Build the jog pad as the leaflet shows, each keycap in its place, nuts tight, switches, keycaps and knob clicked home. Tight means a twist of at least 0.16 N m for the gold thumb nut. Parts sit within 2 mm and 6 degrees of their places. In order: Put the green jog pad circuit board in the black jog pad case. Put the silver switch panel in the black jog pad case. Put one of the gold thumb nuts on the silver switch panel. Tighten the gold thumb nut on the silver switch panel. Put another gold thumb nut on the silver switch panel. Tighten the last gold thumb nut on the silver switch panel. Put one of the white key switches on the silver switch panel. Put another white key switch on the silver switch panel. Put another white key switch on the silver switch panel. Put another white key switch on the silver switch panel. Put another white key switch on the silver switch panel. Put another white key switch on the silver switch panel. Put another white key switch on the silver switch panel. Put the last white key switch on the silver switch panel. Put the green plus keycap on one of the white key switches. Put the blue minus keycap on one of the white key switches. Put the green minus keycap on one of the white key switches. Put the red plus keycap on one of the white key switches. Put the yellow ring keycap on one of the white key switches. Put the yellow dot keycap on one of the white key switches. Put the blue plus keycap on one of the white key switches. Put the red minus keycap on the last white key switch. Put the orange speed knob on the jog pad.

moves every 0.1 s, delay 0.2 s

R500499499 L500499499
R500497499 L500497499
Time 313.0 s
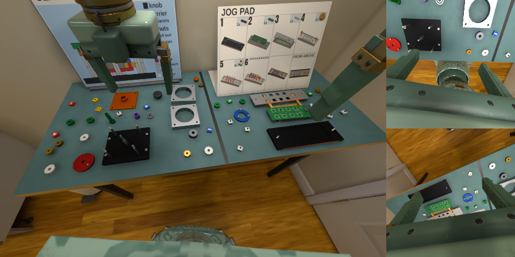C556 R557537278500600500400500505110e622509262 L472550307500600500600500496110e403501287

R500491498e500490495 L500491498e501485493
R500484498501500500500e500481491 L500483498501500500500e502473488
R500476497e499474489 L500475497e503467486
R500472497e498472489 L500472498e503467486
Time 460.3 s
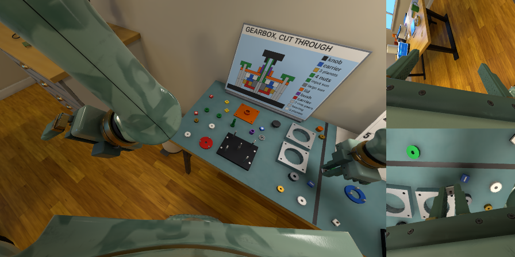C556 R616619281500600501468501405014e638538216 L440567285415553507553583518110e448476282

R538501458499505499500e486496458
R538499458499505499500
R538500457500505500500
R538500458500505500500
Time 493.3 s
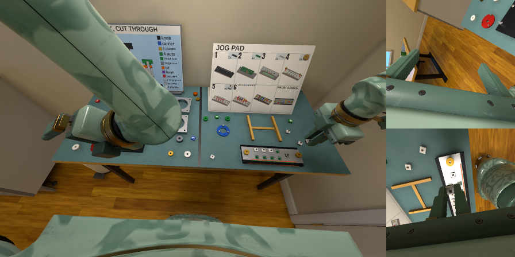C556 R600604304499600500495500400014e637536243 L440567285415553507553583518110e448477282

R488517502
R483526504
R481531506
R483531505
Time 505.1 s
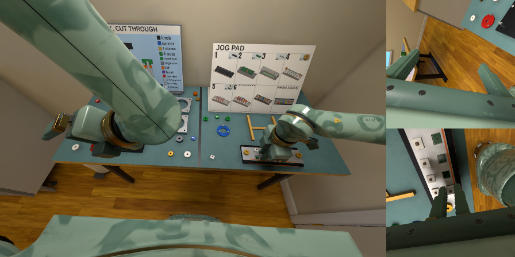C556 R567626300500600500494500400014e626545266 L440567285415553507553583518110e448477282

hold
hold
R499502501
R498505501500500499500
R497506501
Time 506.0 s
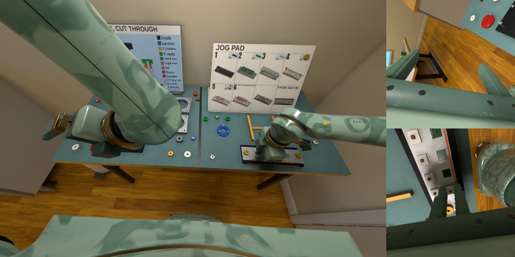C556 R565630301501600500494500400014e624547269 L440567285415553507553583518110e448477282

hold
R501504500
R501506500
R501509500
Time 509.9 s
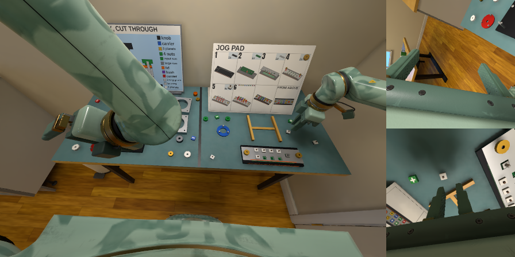C556 R608620331500600499459499409020e627542265 L440567285415553507553583518110e448477282

hold
hold
R499499500
hold
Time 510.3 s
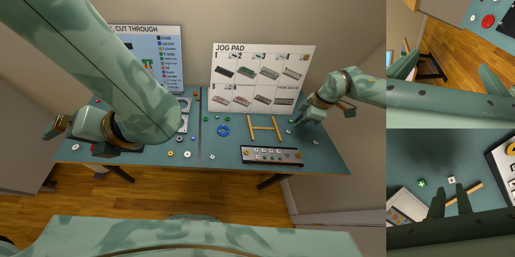C556 R611621333500600500457500410020e626542266 L440567285415553507553583518110e448477282

hold
R499499500
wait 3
R499509499500498500508
R499518499500496500500
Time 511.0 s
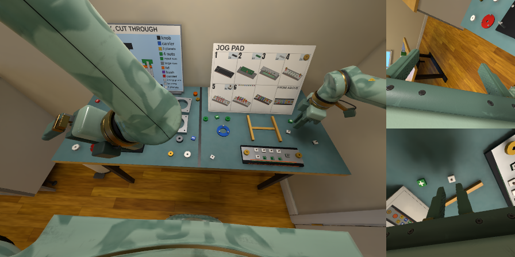C556 R611621333500600500457500410020e626542266 L440567285415553507553583518110e448477282

R499523499500495500500
R499522499
R500520499501498500500
R500515500
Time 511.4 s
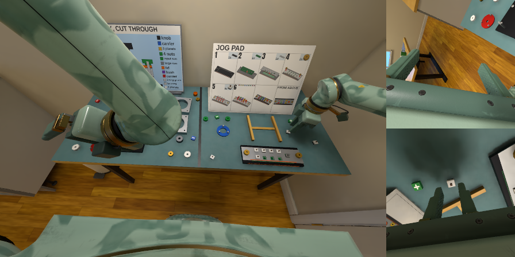C556 R610630333500600500462500408028e625546268 L440567285415553507553583518110e448477282

R500508500500500500500
hold
R500500499
hold
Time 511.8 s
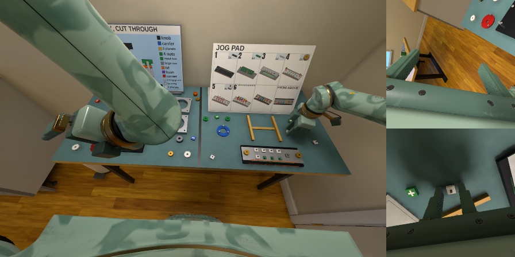C556 R610634333500600500463500407028e624548268 L440567285415553507553583518110e448477282

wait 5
R501499500500500500472
hold
R500500499
hold
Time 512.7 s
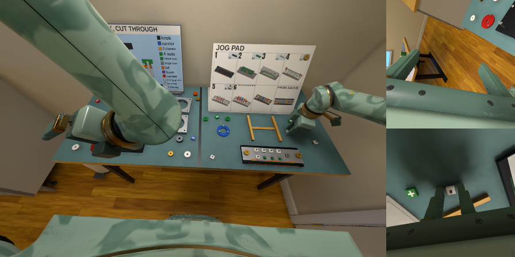C556 R611634333500600500462500407015e624548268 L440567285415553507553583518110e448477282

R500494499
R500483500
R495474495500498500500e506484495
R486469486500494500500
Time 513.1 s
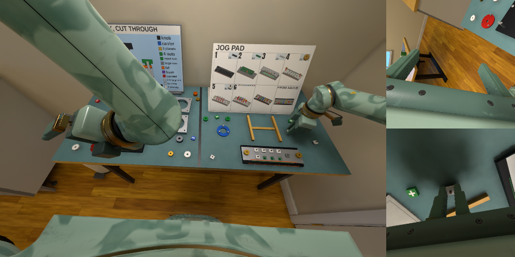C556 R611632333500600500462500407014e624548268 L440567285415553507553583518110e448477282

R477473477500492500500
R468482469499491500500
R463492464499491500500
R462497463499490500500
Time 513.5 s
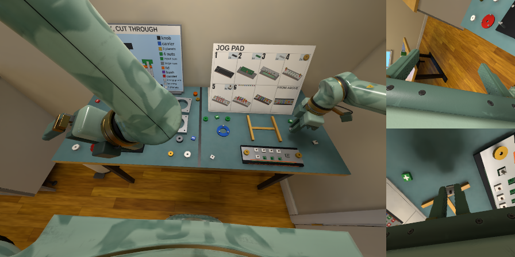C556 R604621326500600501470501405014e628542263 L440567285415553507553583518110e448477282

R461500462499490501500
R462501462499491501500
R464504464499491500500
R468508469500492500500
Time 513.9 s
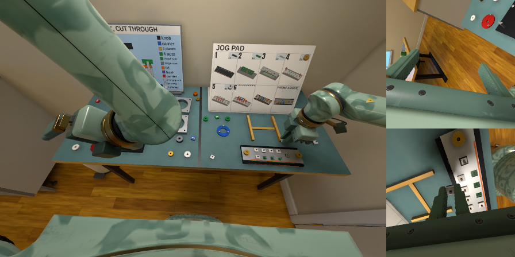C556 R588620311500600500484500401014e631541258 L440567285415553507553583518110e448477282

R475511478500494501500
R485512490
R492512499499499500500
R495511501e495503509
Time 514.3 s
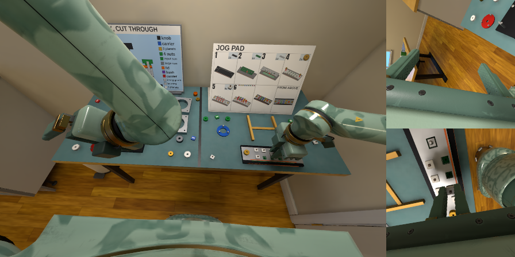C556 R576623300500600500494500400014e631543259 L440567285415553507553583518110e448477282

R496507501e497500506
hold
hold
hold
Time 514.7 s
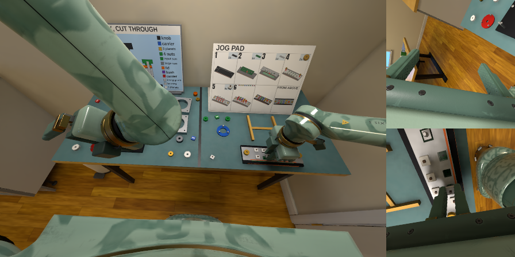C556 R574627301500600500494500400014e629545262 L440567285415553507553583518110e448477282

R500503500
R500507499
R499507500
R498506500
R499505500
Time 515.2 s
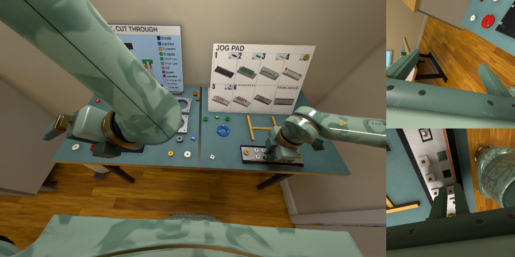C556 R574629301500600500494500400014e628545262 L440567285415553507553583518110e448477282

R500504499
R500505499
hold
hold
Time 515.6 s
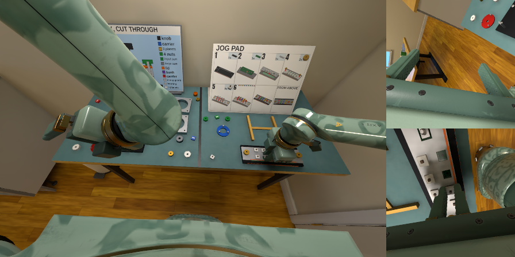C556 R574630301501600500494500400014e628546263 L440567285415553507553583518110e448477282

R501500499500500501500
R502495498
R503491498
R503491498
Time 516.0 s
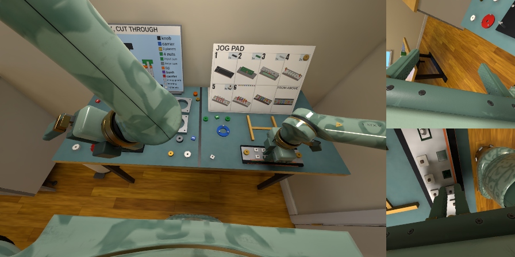C556 R574630301500600500494500400014e628546263 L440567285415553507553583518110e448477282

R501496499
R500501501
R499502501
hold
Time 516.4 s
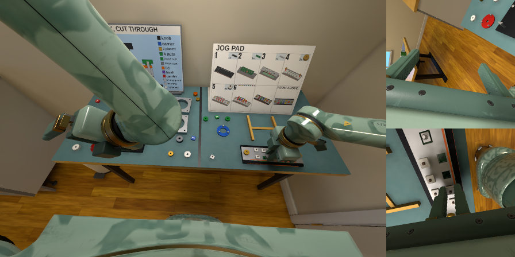C556 R575628300500600500494500400014e629545261 L440567285415553507553583518110e448477282

hold
hold
R498503500
R496505500500500499500
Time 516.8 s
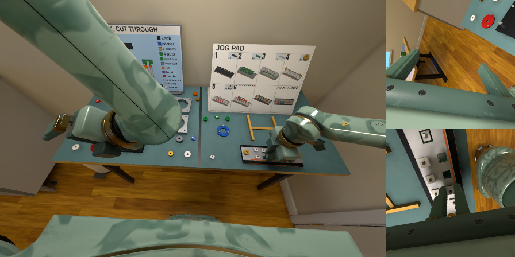C556 R574628301500600500494500400014e629545261 L440567285415553507553583518110e448477282

R496506500
R497506500
R499505500
R500504499
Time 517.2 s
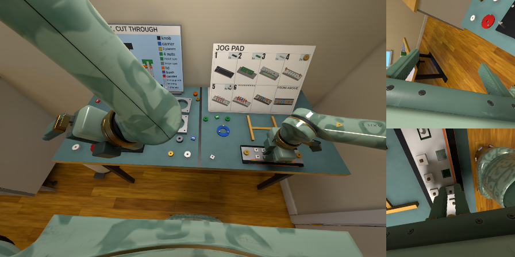C556 R573630301501600500494500400014e628546263 L440567285415553507553583518110e448477282

R501502499
hold
R501502499500500500500
hold
R500503499
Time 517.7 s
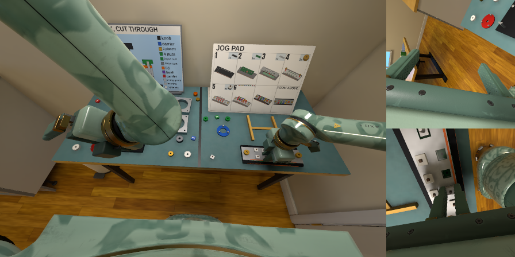C556 R573631301500600500494500400014e628547263 L440567285415553507553583518110e448477282

R500505499
R500507499
R500510499
R500511499
R500511499
hold
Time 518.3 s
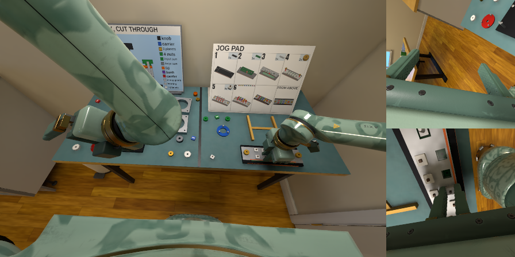C556 R573632301500600501494501400015e628547264 L440567285415553507553583518110e448477282

R501506499
R500502499
R500500499
R500497499
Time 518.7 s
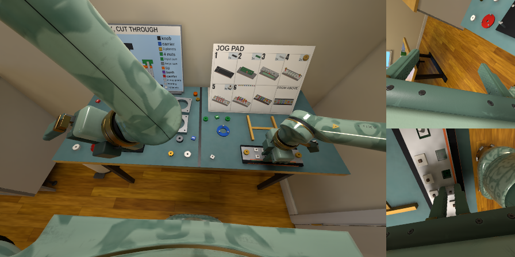C556 R573632301500600501494501400014e628547264 L440567285415553507553583518110e448477282

hold
hold
R500497499500500500510
R500497499500500500506
hold
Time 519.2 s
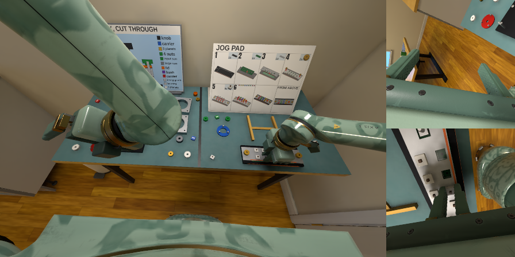C556 R573632301500600500494500400014e628547263 L440567285415553507553583518110e448477282

hold
hold
hold
R500487500
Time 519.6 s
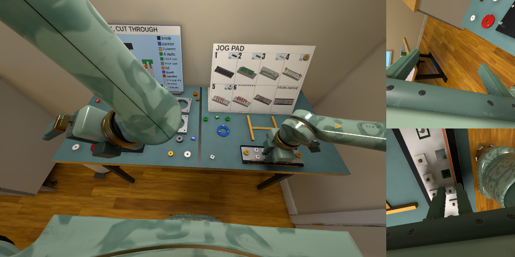C556 R573631301500600500494500400020e628547263 L440567285415553507553583518110e448477282

R503476500
R518474505
R535480510e512486479
R548488514500499500500e511487478
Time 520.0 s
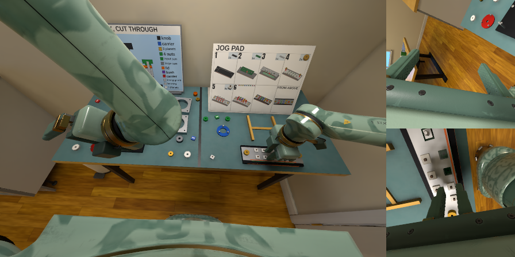C556 R574625301500600501494501400020e629545261 L440567285415553507553583518110e448477282

R553494516
R555498516
R556499517500499500500
R557500517
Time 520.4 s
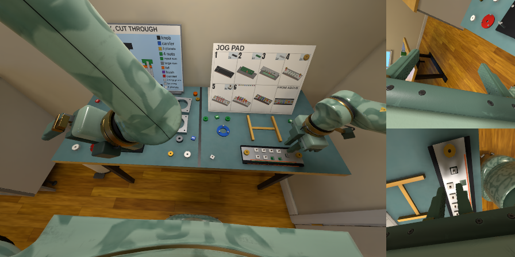C556 R594620307500600500495500400020e633540252 L440567285415553507553583518110e448477282

R556500517
R556500516501500499500
R554501516501499499500
R543502513
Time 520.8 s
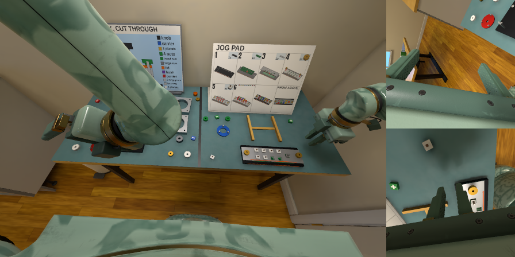C556 R618620314499600500496500400020e635539248 L440567285415553507553583518110e448477282

R529503509
R514502505
R505501501
hold
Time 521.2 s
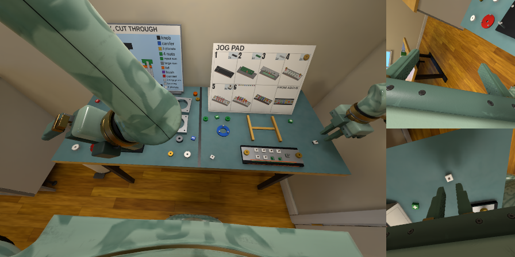C556 R635621318499600500497500400020e634540250 L440567285415553507553583518110e448477282

hold
hold
hold
R498508500500495500508
R498516501500490500500
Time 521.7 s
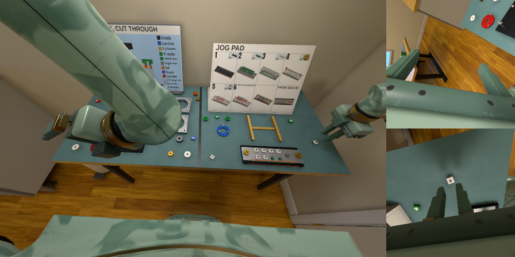C556 R635621319500600500497500400020e634540251 L440567285415553507553583518110e448477282

R498521501500489500500e496504509
R499522500501490500500
R500519499501494499500
R500516500
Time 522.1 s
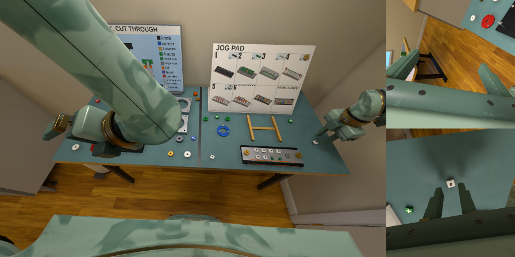C556 R634629319500600500510500401028e633542253 L440567285415553507553583518110e448477282

R500509500500500500500
hold
hold
hold
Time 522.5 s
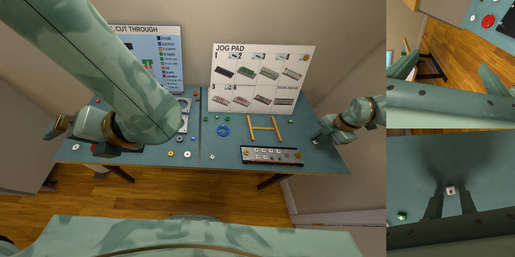C556 R635634319500600500514500401028e632545255 L440567285415553507553583518110e448477282

R499499500500500500472
hold
hold
hold
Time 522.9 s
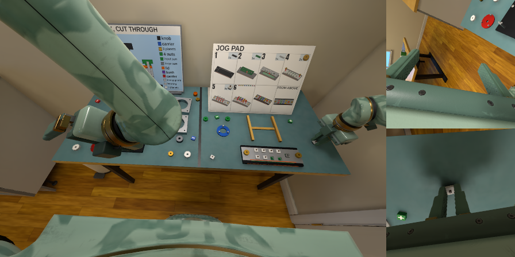C556 R634634319500600500514500401015e632544255 L440567285415553507553583518110e448477282

R500498500
R500489500
R498479498
R490472495500502500500
R478470491500503500500
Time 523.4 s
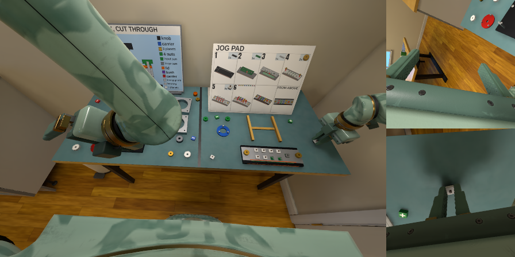C556 R634631319500600500514500401014e632544255 L440567285415553507553583518110e448477282

R467478487499504500500
R458487483499505500500
R455495482499505501500
R454498482499504501500
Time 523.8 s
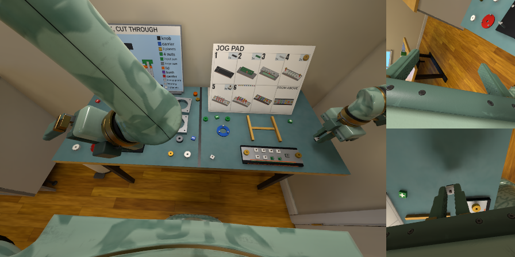C556 R624621315501600500509500400014e635540249 L440567285415553507553583518110e448477282

R454500481499504501500
R453500481500505500500
R453501481500505500500e498500508
R454502482499504501500e496500513
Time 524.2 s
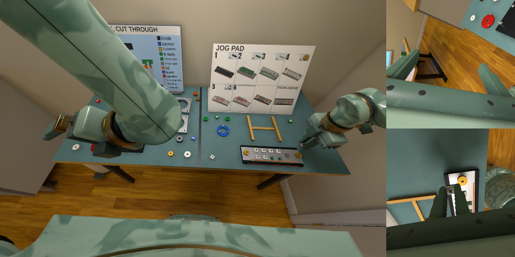C556 R605620308501600500502500400014e635540247 L440567285415553507553583518110e448477282

R460505485499504501500
R466509487499504501500
R478511492
R488512498
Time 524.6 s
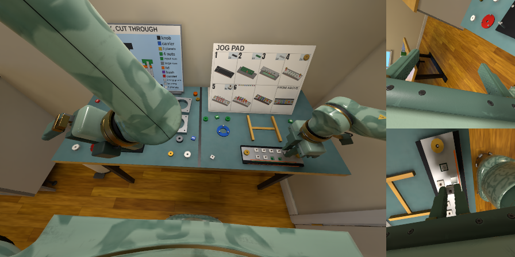C556 R587622301500600500495500400014e634540251 L440567285415553507553583518110e448477282

R494511501
R496509501
R498505501
hold
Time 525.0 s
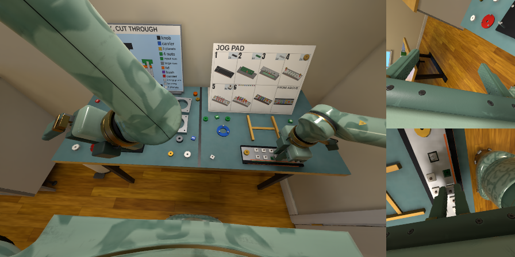C556 R581627300500600499494499400014e632543256 L440567285415553507553583518110e448477282

hold
hold
R499502499
R498505499501500499500
R498506500
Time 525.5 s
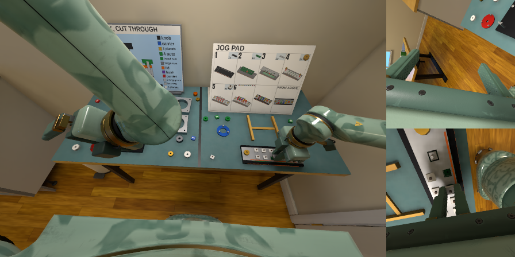C556 R581628300500600500494500400014e631544256 L440567285415553507553583518110e448477282

R498506500
R499505500
R500504500
hold
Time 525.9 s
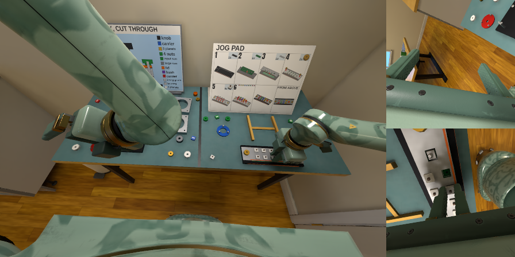C556 R580630300500600501494501400014e631545257 L440567285415553507553583518110e448477282

hold
R500504499
R500506500
R500509500
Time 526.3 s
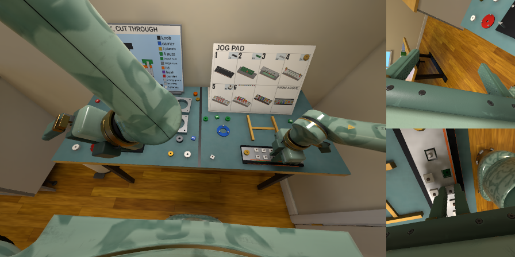C556 R580631300500600501494501400014e631545258 L440567285415553507553583518110e448477282

R500511500
hold
hold
R500505499
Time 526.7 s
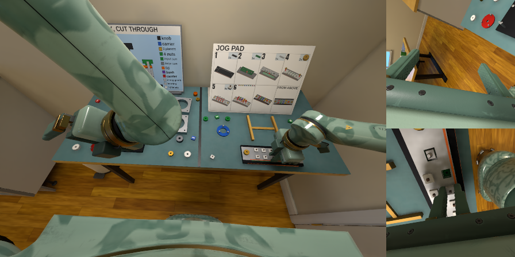C556 R580632301501600501494501400015e631546259 L440567285415553507553583518110e448477282

R500502499
R500499499
R500496499
hold
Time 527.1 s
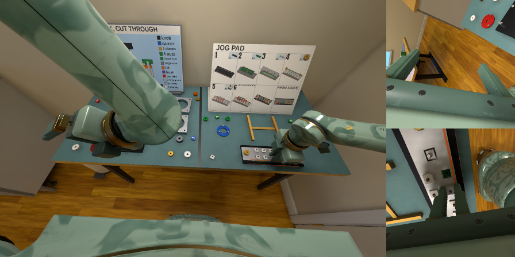C556 R580631300501600501494501400014e631545258 L440567285415553507553583518110e448477282

hold
R500496500500500500510
R500496500500500500506
hold
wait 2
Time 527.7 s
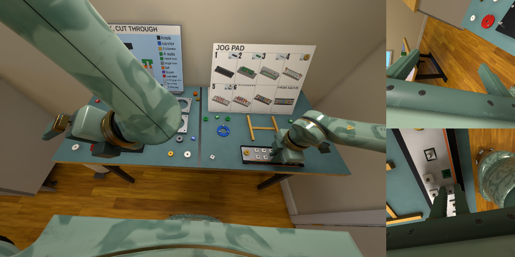C556 R580631300500600500494500400014e631545257 L440567285415553507553583518110e448477281

hold
hold
hold
hold
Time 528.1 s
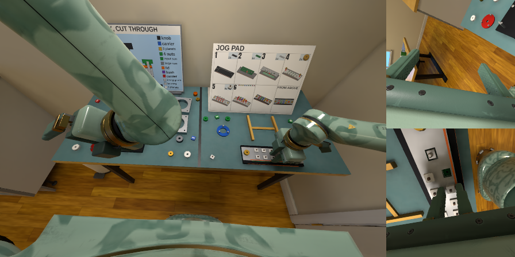C556 R580630300500600501494501400020e631545258 L440567285415553507553583518110e448477282

R499488499
R497476499500498500500
R483475500500490500500e496489510
R466481501499482500500
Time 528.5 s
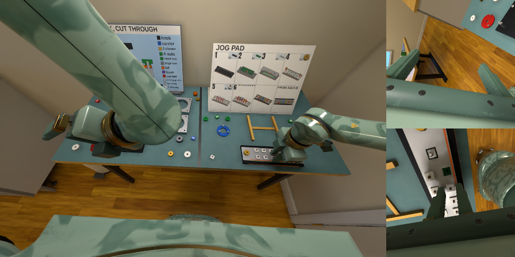C556 R580627300500600501495501400020e631544257 L440567285415553507553583518110e448477282

R453488502499476500500
R447494501500474500500
R445498501500474500500
R446500501500474500500e461500544
